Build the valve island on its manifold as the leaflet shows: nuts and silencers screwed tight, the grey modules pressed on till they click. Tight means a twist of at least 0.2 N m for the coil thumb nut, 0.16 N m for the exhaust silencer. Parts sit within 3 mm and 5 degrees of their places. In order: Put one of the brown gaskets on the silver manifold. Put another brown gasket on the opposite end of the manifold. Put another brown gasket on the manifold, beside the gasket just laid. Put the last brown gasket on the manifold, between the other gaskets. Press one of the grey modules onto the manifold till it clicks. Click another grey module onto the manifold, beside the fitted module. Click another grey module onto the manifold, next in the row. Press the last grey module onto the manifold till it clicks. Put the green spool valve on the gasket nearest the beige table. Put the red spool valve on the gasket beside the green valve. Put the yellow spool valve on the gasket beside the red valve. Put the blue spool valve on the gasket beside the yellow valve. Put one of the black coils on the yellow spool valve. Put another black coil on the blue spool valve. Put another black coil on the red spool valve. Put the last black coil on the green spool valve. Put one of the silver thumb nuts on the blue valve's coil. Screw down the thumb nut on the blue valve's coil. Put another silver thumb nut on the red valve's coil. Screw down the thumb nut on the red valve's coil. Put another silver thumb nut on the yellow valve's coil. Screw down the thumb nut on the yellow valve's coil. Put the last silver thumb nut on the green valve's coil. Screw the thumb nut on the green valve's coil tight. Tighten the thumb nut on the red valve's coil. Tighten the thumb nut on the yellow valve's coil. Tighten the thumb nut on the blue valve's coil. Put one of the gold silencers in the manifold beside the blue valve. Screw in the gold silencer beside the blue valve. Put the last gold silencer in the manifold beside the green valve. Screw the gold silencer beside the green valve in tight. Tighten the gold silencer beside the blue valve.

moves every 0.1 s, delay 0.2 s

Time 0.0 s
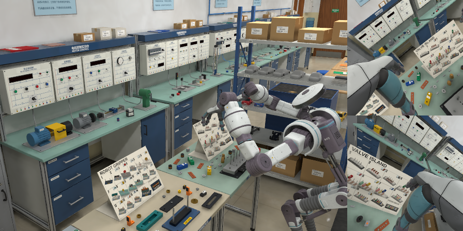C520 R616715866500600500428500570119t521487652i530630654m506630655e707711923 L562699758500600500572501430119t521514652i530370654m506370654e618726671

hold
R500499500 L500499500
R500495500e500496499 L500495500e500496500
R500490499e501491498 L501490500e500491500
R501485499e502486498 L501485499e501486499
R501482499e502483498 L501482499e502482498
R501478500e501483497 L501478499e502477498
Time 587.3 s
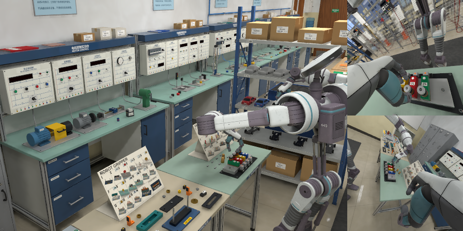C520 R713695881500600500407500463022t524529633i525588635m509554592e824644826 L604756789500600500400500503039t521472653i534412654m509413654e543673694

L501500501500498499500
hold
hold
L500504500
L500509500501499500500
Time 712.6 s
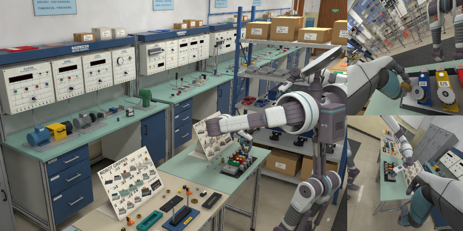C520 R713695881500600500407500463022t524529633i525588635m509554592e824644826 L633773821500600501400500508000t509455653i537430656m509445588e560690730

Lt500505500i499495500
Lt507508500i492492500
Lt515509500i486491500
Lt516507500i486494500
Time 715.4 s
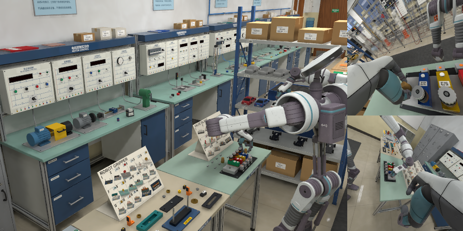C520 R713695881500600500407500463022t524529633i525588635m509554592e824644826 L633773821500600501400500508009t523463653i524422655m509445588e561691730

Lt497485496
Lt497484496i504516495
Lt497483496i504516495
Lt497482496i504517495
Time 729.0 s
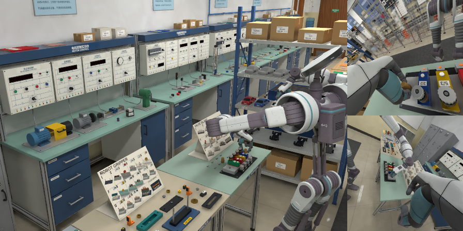C520 R713695881500600500407500463022t524529633i525588635m509554592e824644826 L633774821500600501400500508007t523462652i524423655m509445588e561691730

Lt497485496
Lt497484496i504516495
Lt497483496i505517495
Lt497482496i505517495
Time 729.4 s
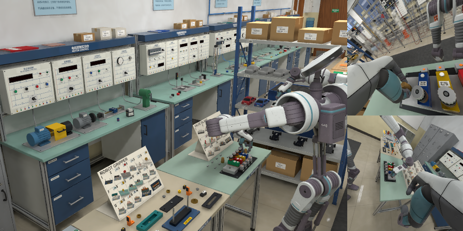C520 R713695881500600500407500463022t524529633i525588635m509554592e824644826 L633773821500600501400500508007t521461653i524424655m509445588e561691730

Lt498481496i504518494
Lt499481497i502518495
Lt502482497i500518495
Lt504483497i498517495
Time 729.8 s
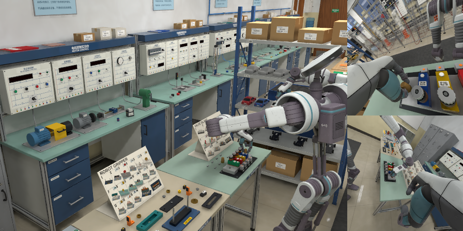C520 R713695881500600500407500463022t524529633i525588635m509554592e824644826 L633773821500600501400500508001t511457653i534428655m509445588e560691730

Lt496499500i503501500
Lt495501500i505499499
Lt496503500i503497500
Lt503506500i498494500
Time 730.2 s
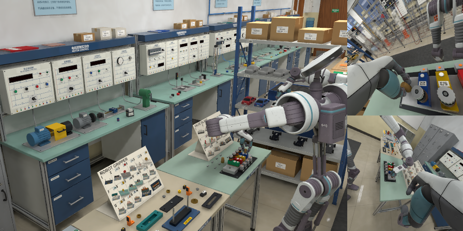C520 R713695881500600500407500463022t524529633i525588635m509554592e824644826 L633773821500600501400500508000t506455653i538430656m509445588e560691730

Lt511509500i490491500
Lt517509500i485492500
Lt514505500i487496500
Lt508497499i493504499
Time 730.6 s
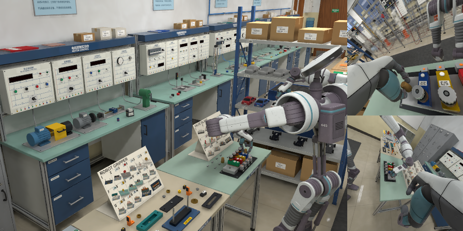C520 R713695881500600500407500463022t524529633i525588635m509554592e824644826 L633774821500600501400500508008t512462653i533423655m509445588e561691730

Lt503488497i499512497
Lt502483496i502517496
Lt498485496i503516496
hold
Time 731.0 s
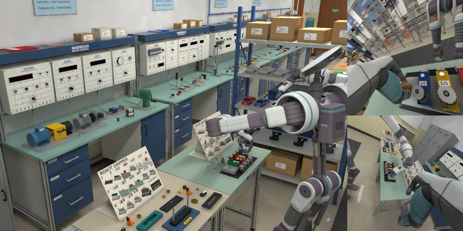C520 R713695881500600500407500463022t524529633i525588635m509554592e824644826 L633774821500600501400500508008t523462653i524423655m509445588e561691730

Lt497485496i504516495
Lt497484496i504516495
Lt497482497i505517495
Lt497482497i504518495
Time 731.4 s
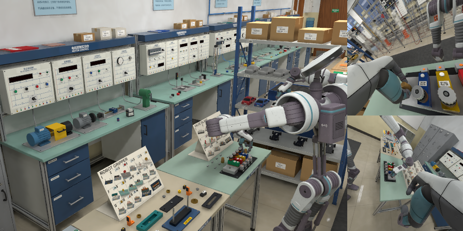C520 R713695881500600500407500463022t524529633i525588635m509554592e824644826 L633774821501600501400500508006t519461653i526424655m509445588e561691730

Lt499481497i503518495
Lt501481497i501518495
Li499517495
Lt496497499i503503499
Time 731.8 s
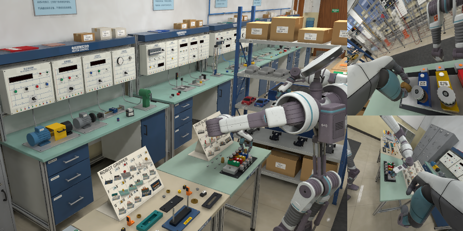C520 R713695881500600500407500463022t524529633i525588635m509554592e824644826 L633773821500600501400500508001t511457653i534428656m509445588e561691730

Lt495501499i504500499
Lt495502500i504498500
Lt500505500i500495500
L500501500t508508500i493492500
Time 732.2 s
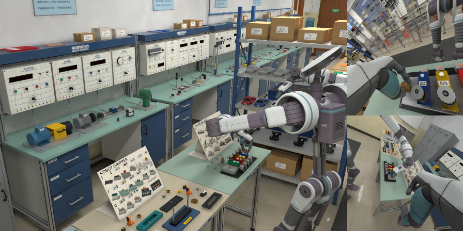C520 R713695881500600500407500463022t524529633i525588635m509554592e824644826 L633774821500600501400500508000t505456653i540430655m509445588e561691730

Lt515509500i486491500
Lt516507500i485494500
Lt511501500i491500500
Lt505491498i497509498
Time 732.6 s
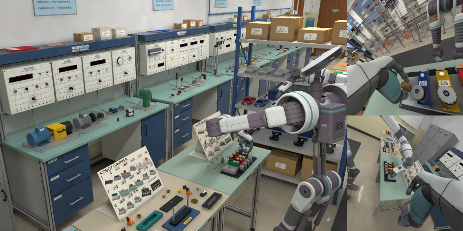C520 R713695881500600500407500463022t524529633i525588635m509554592e824644826 L633774821500600501400500508011t516464653i530421655m509445588e561691730

Lt502484497i501516497
Lt498484497i503517496
hold
Lt497485496i503516495
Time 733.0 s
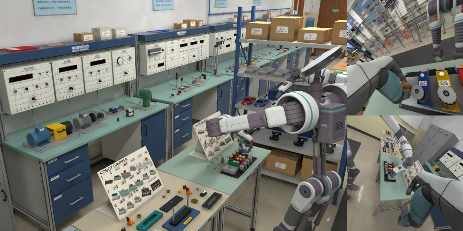C520 R713695881500600500407500463022t524529633i525588635m509554592e824644826 L633774821500600501400500509007t523462653i523424655m509445588e561691730

Lt497484496i503516495
Lt497483496i504517495
Lt498482496i505517495
Lt499481496i504518494
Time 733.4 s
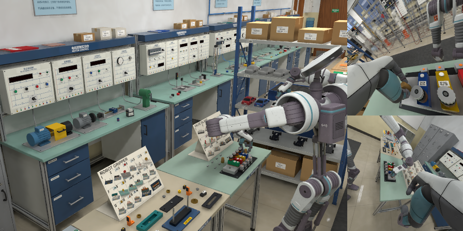C520 R713695881500600500407500463022t524529633i525588635m509554592e824644826 L633774821500600501400500508006t518461653i526424656m509445588e561691730

Lt500481497i502518495
Lt502482497i500518495
Lt496496500i503504500
Lt495499499i503501499
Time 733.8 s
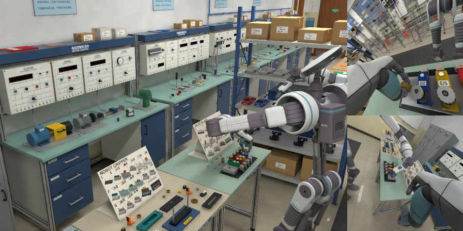C520 R713695881500600500407500463022t524529633i525588635m509554592e824644826 L633774821500600501400500508000t510457653i535428656m509445588e561691730

Lt495501499i504498499
Lt498503500i502497500
Lt505507500i496493500
Lt512510500i488491500
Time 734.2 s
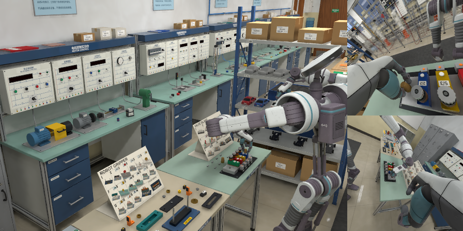C520 R713695881500600500407500463022t524529633i525588635m509554592e824644826 L633774821500600501400500508000t504456652i540429655m509445588e561691730

Lt517508500i485493500
Lt513504500i489497500
Lt507495499i495506499
Lt503487497i500514497
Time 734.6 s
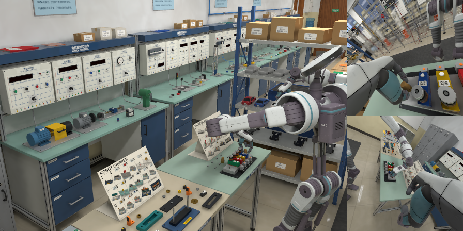C520 R713695881500600500407500463022t524529633i525588635m509554592e824644826 L633774821500600501400500508013t521466653i525420655m509445588e561691730

Lt502483496i502517496
Lt498485497i503516496
Lt497485497
Lt497484496i504516495
